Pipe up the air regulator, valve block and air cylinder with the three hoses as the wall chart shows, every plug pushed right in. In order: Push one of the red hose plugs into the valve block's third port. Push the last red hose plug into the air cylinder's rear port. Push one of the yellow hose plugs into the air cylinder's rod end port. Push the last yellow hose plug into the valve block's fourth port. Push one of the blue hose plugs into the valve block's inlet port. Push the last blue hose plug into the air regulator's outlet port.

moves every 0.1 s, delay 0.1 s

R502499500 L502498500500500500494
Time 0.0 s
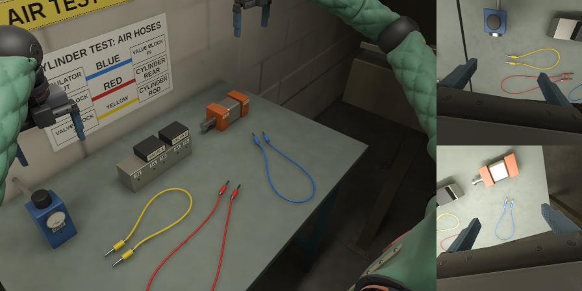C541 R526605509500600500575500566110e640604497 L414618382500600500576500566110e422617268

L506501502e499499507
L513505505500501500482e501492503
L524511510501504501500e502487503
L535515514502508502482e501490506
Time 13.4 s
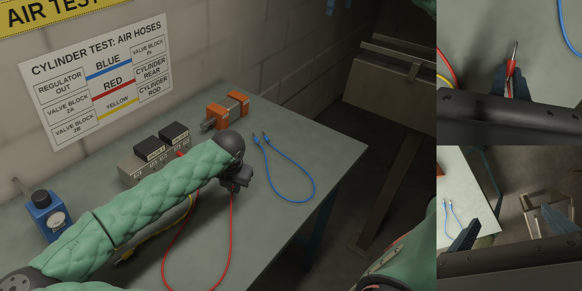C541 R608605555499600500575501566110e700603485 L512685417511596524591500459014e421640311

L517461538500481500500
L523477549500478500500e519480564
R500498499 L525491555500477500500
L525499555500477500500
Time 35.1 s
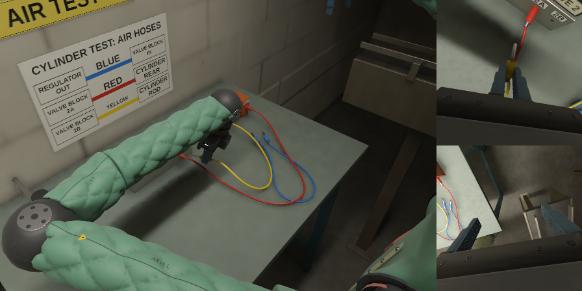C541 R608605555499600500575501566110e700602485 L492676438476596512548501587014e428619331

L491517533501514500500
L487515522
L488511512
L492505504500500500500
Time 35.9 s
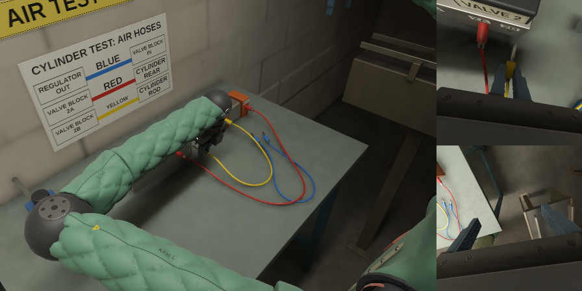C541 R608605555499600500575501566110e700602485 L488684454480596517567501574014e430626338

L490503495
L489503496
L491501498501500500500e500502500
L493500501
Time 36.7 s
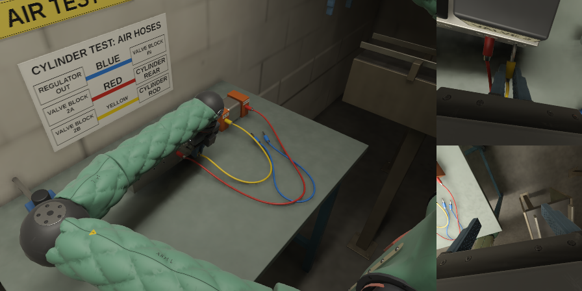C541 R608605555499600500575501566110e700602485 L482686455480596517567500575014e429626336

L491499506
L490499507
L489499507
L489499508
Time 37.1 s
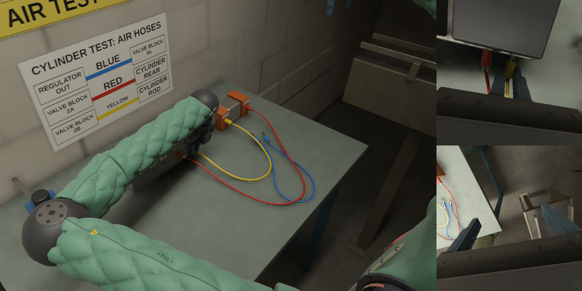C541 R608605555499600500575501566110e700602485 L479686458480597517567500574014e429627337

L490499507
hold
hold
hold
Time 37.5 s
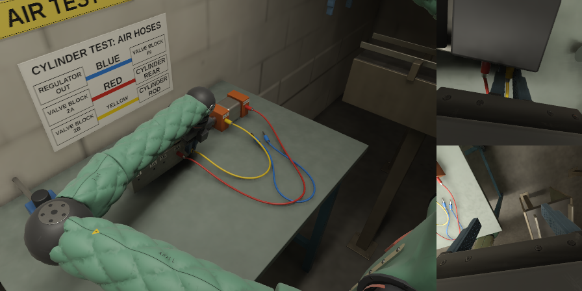C541 R608605555499600500575501566110e700602485 L477686459481597516567501574014e429628337

L497499501501500501519
L500498499e501499503
L503492496e501496502
L506481494e502492503
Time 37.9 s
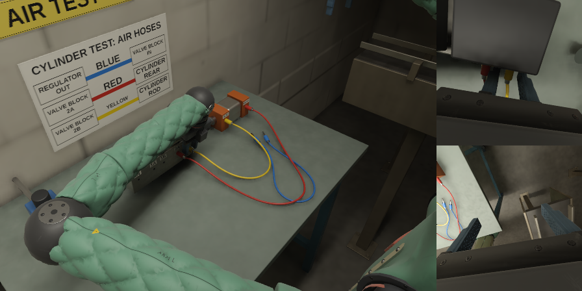C541 R607606555499600499575501566110e700602485 L477686459481597517567501574033e429626337

L512468494501501500500e503488504
L520459497501503500500e506484510
L533461504500507500500e511484521
L546469513500511500500e516486532
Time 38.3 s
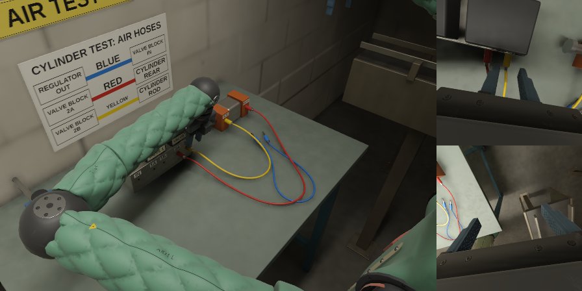C541 R608605555499600500575501566110e700602485 L483673458481596518569500572033e431619339

L556481521500513500500
L558492524500514500500
L558499525500514500500e526503547
L559500525500514500500e529503548
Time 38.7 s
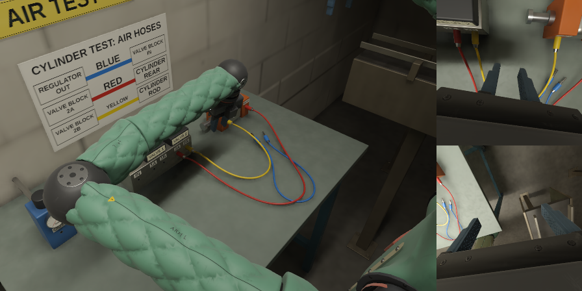C541 R608605555499600500575501566110e700602485 L503666466484596521580501560033e438616352

L560504525500514500500e531506548
L556509523501513500500e530508543
L543521518501511499500
L528528512501507499500
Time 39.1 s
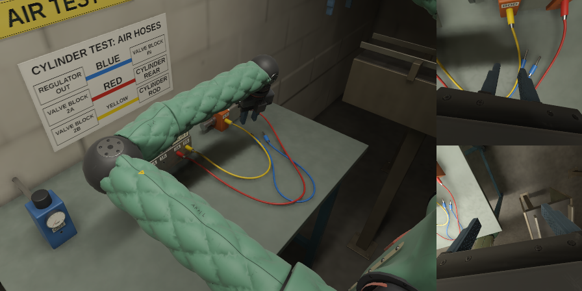C541 R608605555499600500575501566110e700602485 L531670478488596524591501541033e452618373

L511527505500504500500
L503519500
L500510498
hold
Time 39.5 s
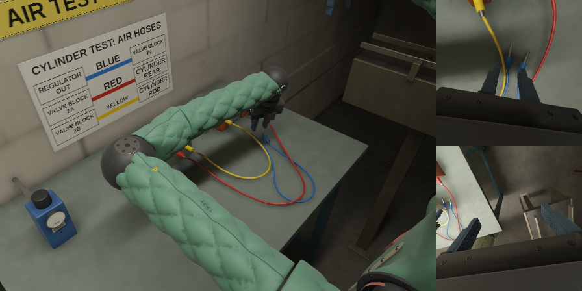C541 R607605555499600500575501566110e700602485 L536681480490597524593501536033e453624376

hold
hold
L504504504500498500492
L509510510500497500500
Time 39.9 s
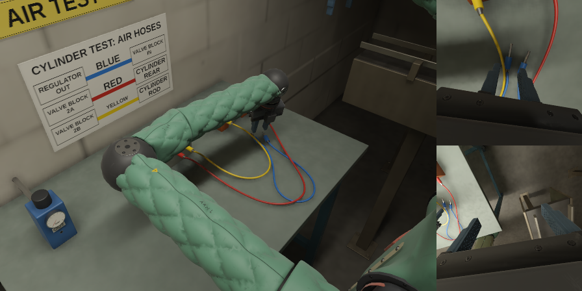C541 R608605555499600500575501566110e700602485 L536681480490596524593501536033e454624377

L510516510500497500500e513511516
L506517507e509511511
L502515503501500500500e505513507
L501512500e503511504
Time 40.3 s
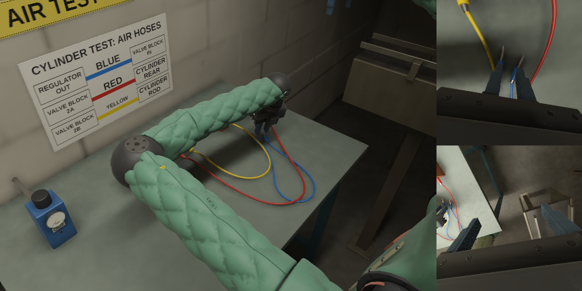C541 R608605555499600500575501566110e700602485 L539688485489597524592501539025e457628380

L496506497e500509501
L493502495e498509499
L490499493e496503496
L490502491
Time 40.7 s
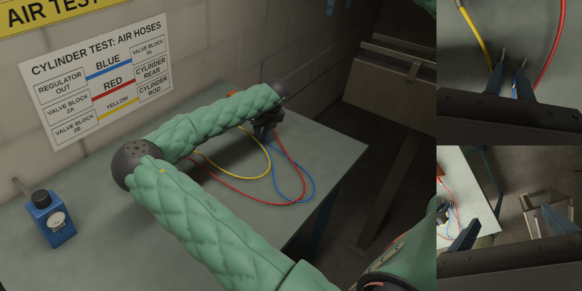C541 R608605555499600500575501566110e700602485 L538691484489596524592501539025e456629379

L494504492
L499505493
L502507494
L502506495
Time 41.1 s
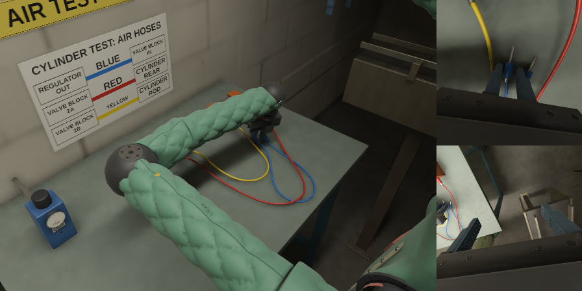C541 R608605555499600500575501566110e700602485 L535693481489596524592501539025e454630377

hold
hold
L500498498
L500499498500500500475
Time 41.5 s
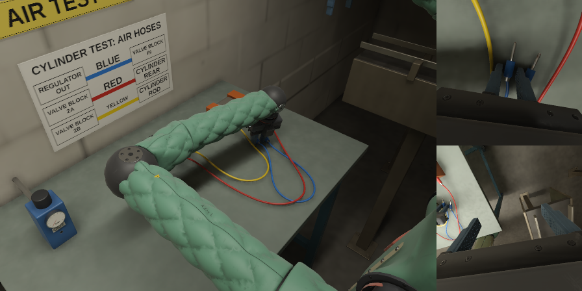C541 R608605555499600500575501566110e700602485 L536695480489596524592501539025e453631377

hold
hold
hold
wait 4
L500490499
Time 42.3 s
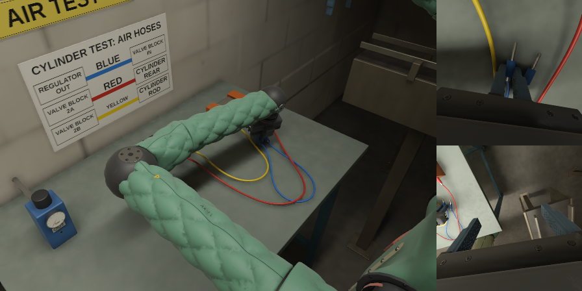C541 R608605555499600500575501566110e700602485 L536695480489596524592501539014e453631376

L499479499
L497464496500499500500
L493455491500498500500e497480494
L481453479500495500500e488477482
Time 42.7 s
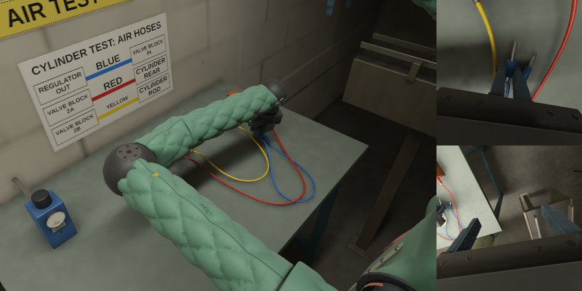C541 R608605555499600500575501566110e700602485 L535685479489596524592501539014e452624374

L469461466500493500500e479482470
L460477456500492500500e472492460
L456492453500492500500e470500455
L454500451499492500500e470506452
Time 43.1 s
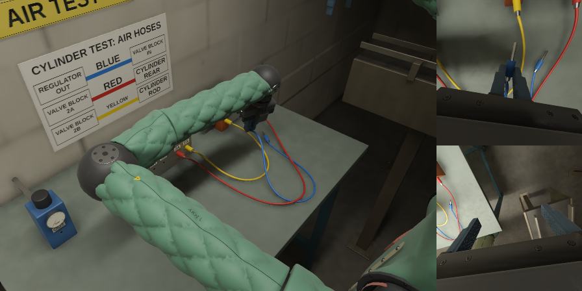C541 R608605555499600500575501566110e700602485 L524672468487596524588500547014e444618362

L454501452499492500500e472506450
L455502451499492500500e473506446
L456502451500492500500e477506446
L456501451500492500500e480506445
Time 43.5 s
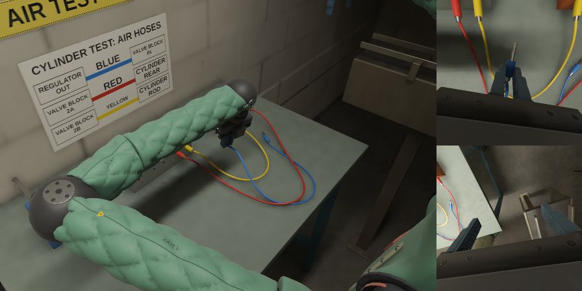C541 R608605555499600500575501566110e700602485 L502673446484596522582500558014e428620333

L455501451499492500500e481508442
L454502452499492500500e485509443
L453503453499492500500e488508442
L452504455500492500500e491510442
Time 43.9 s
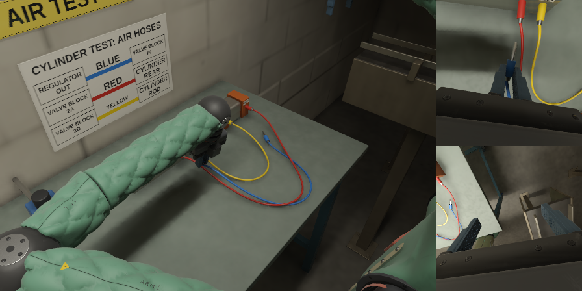C541 R608605555499600500575501566110e700602485 L483674426482596520574500567014e421622306

L451507460500492500500e494513447
L452514475500494500500e497515463
L458519492500497500500e499512482
L468518503
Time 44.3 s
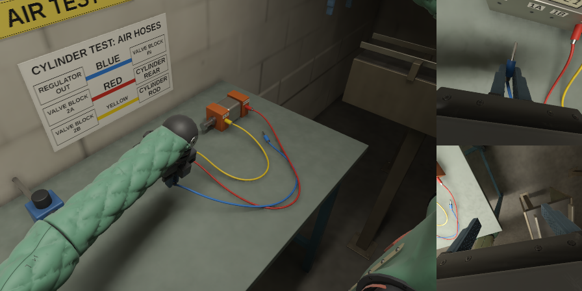C541 R608605554499600500575501566110e700602485 L465678413481596518568500573014e419626290

L482512507
L492506505500500501500
L497501501
R500497497
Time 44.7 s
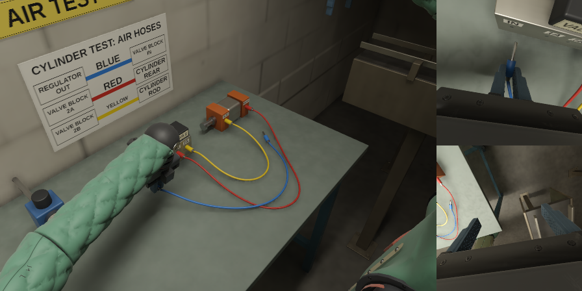C541 R608606555499600500575501566110e700602485 L455684415480596517567500574014e419628288

hold
hold
hold
L501499500
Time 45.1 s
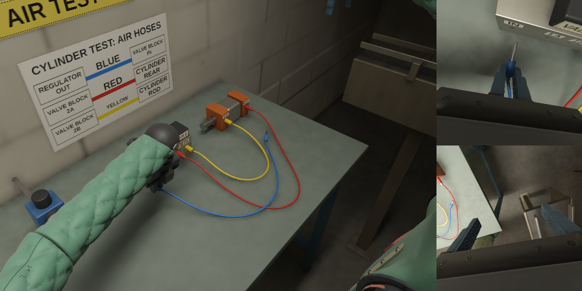C541 R608605555499600500575501566110e700602485 L455684415480596518567500574014e419628288

hold
hold
hold
L495501497
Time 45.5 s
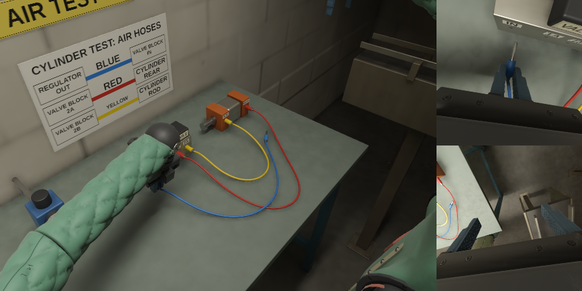C541 R608605555499600500575501566110e700602485 L455684416480596518567500574014e419628288

L490504497
L489504498
L490502501
L492500503
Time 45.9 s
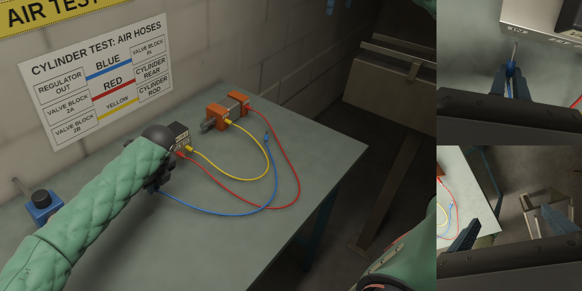C541 R608605555499600500575501566110e700602485 L452686415480596518567500574014e419629287

L493499504
L494499504
L493499504
L492499506
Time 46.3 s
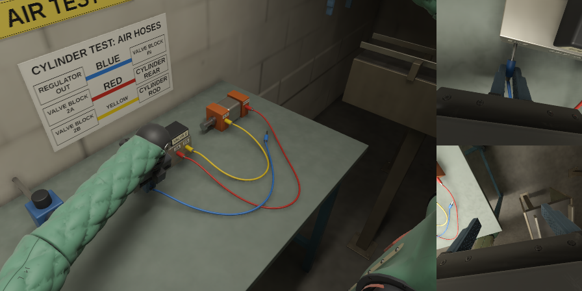C541 R608605555499600500575501566110e700602485 L449686417480596517567500574014e419630288

L491499507
L490499508
L490499508
L490499508
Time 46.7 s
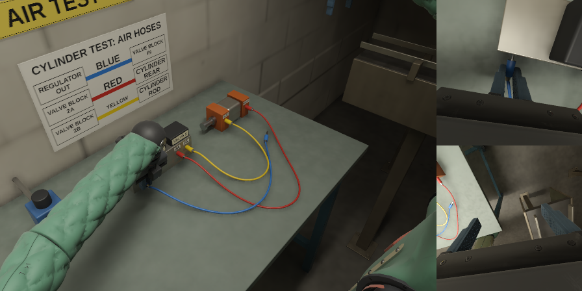C541 R608605555499600500575501566110e700602485 L445686420480597517567501574014e419630290

L491499507e500500508
Le500499506
L494499504
hold
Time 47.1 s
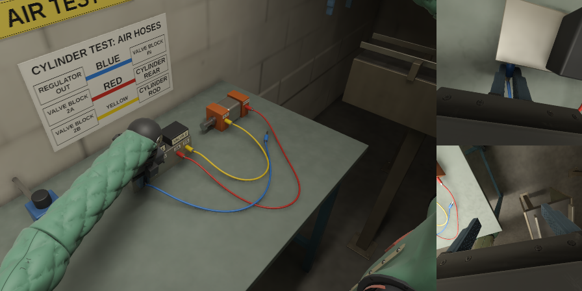C541 R608605554499600500575501566110e700602485 L444686422481597516567501574014e419630291

hold
L497499501502500502519
L499498499
L501490498
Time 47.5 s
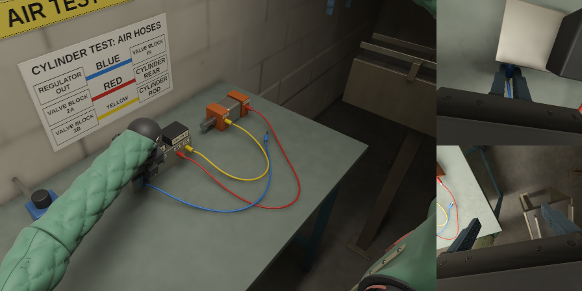C541 R608605555499600500575501566110e700602485 L444686422481597516567501574021e419630291

L506480495
L514464495501501500500
L524456500501504500500e502483512
L538460514501509501500e503481527
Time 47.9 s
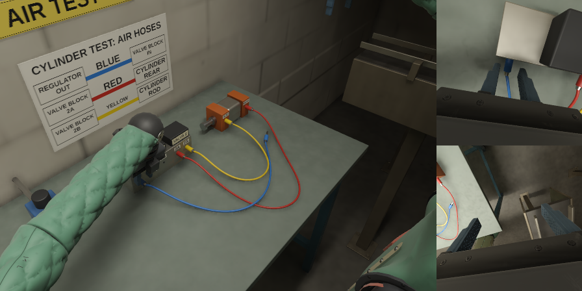C541 R607605555499600500575501566110e701602485 L446679421480596517567500574033e419627290

L550474527500514501500e504487543
L557488535500518500500e506493552
L558496538501520500500e508497555
L559499538502520500500e510501556
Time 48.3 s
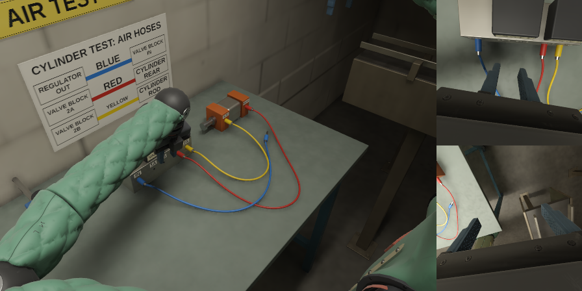C541 R608606555499600500575501566110e700602485 L469667433484596522582501557033e422620310

L558498538502519501500e513501558
L559499539502520501500e516501559
L558499539501520500500e519501559
L558499539501519500500e521504558
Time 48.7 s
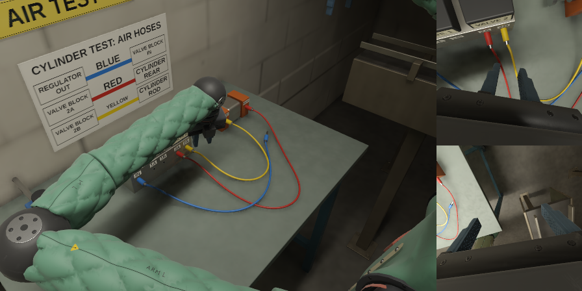C541 R608605555499600500575501566110e700602485 L494667450490595528595501531033e429618333

L560498540502519500500e524507559
L560498539502520500500e527508558
L558499538502520499500e529505554
L559502539502520499500
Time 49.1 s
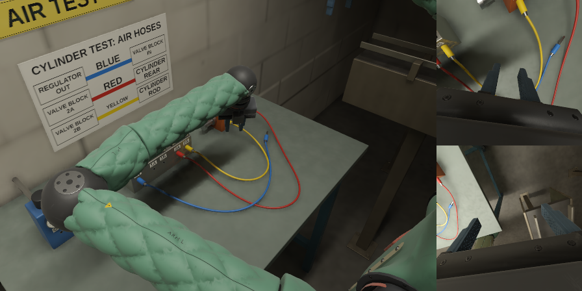C541 R608605555499600500575501566110e700602485 L519667467498595531600501503033e440619356

L557507538502519500500
L546519530502514500500
L531529521502509499500e521521530
L515528510501504499500e512521518
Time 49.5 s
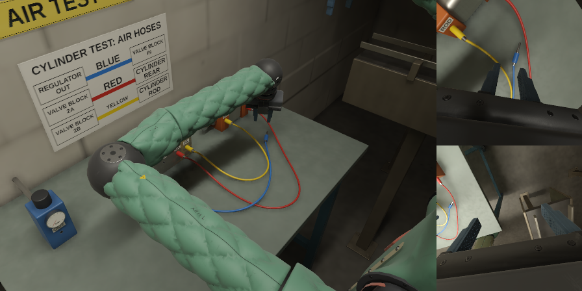C541 R608605555499600500575501566110e700602485 L539671480506595532598501481033e449623371

L504522502e505519509
L500511498501500500500e503512505
Le503508504
hold
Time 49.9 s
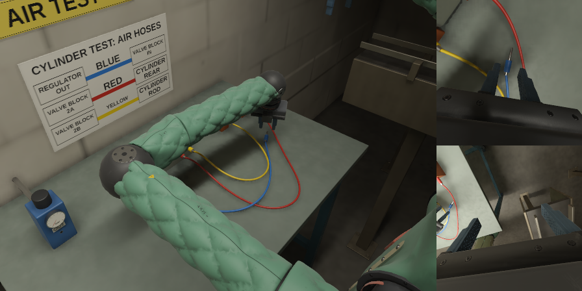C541 R607605555499600500575501566110e700602485 L543681483508594532597500477033e452628375

hold
hold
L499499499
hold
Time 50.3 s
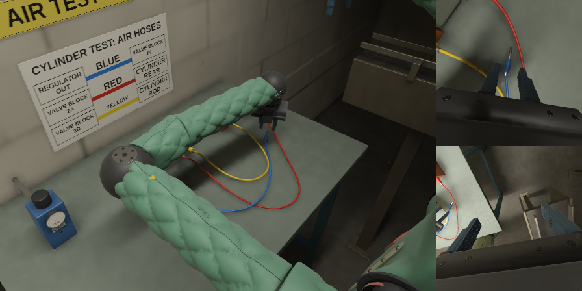C541 R608605555499600500575501566110e700602485 L544681483507594532597500477033e452629375

L498498498
hold
hold
hold
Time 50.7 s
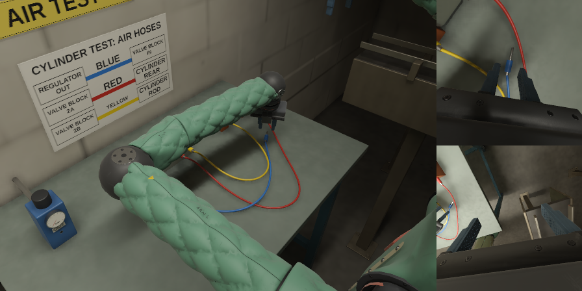C541 R608605555499600500575501566110e700602485 L543681483508594532597500477033e451629374

L500507498
L500516498
L500525497
L500527497500501500500e501517502
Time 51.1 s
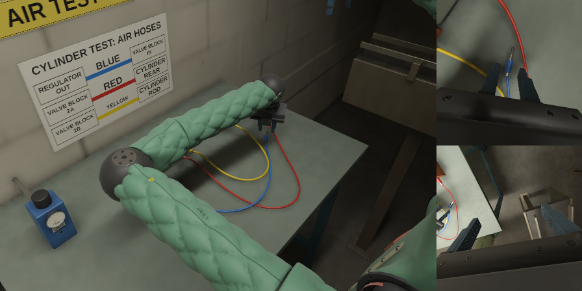C541 R608605555499600500575501566110e700602485 L543686483507594532597500477033e451633374

Re493500503 L500522497e502513503
L500513498
L501504498
hold
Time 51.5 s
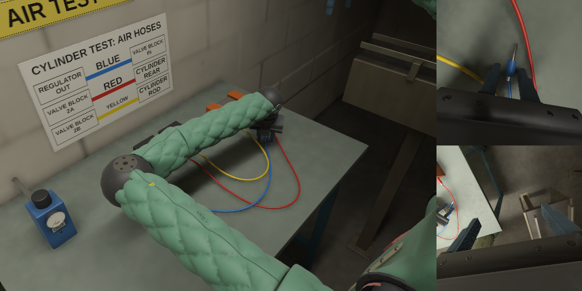C541 R607605555499600500575501566110e700602485 L543694483508594532597500476033e451635374

hold
L500499499500500500467
hold
hold
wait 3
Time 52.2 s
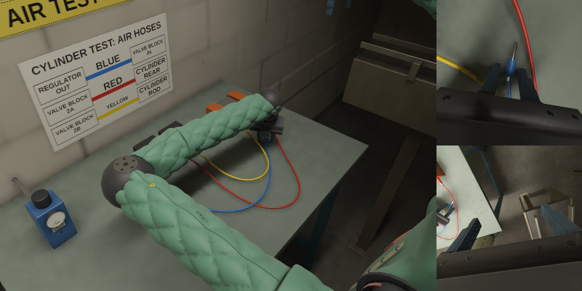C541 R608605555499600500575501566110e700602485 L543695482508594532597500476033e451636374

hold
hold
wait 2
L500492499
L500484499
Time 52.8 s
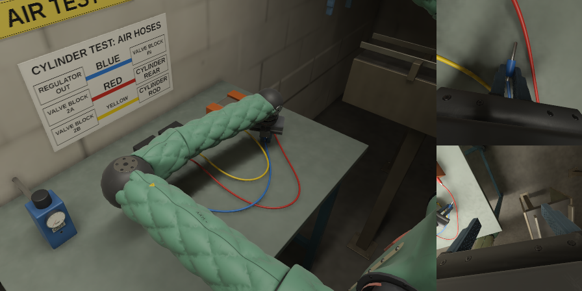C541 R608605555499600500575501566110e700602485 L543695482508594532597500476014e451636374

L499471498500499500500
L497464496
L492461492500498500500e497483495
L488465488500497500500e494484491
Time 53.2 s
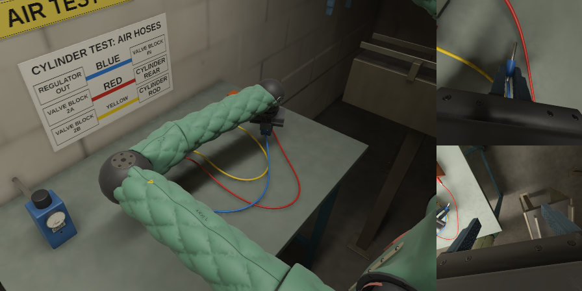C541 R608605555499600500575501566110e700602485 L542685482507594532597500477014e451631373

L487474487500497500500e494489491
L490485489500498500500
L495493493
L499497497500499500500
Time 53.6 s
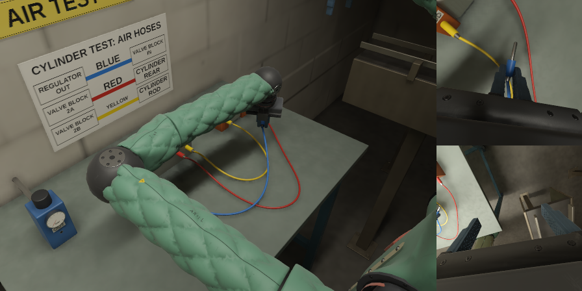C541 R608605555499600500575501566110e700602485 L538674478506594532598500480014e447624368

L500499498
hold
hold
hold
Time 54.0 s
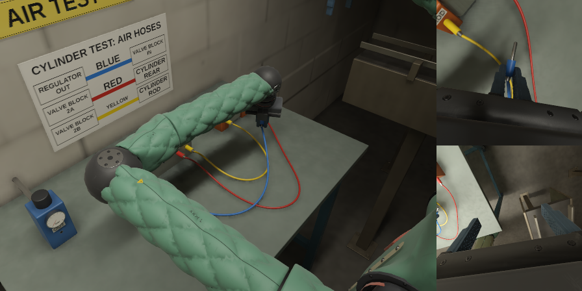C541 R608605555499600500575501566110e700602485 L537674477506594532598500481014e447624368

L501498499
L501498498
hold
hold
